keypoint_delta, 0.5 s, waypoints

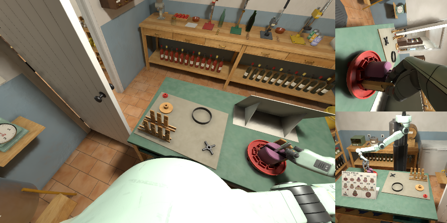R 635 664 221, 24 73 64, -92 -3 38, 3, tips 19 43 148, 31 65 150, 8 66 149, -13 51 67. Base. Camera 820, 0 80 60, 100 0 0

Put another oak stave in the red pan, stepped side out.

R500501500504500499496500502t500498500i500502500m500502500r500499501 B500500500
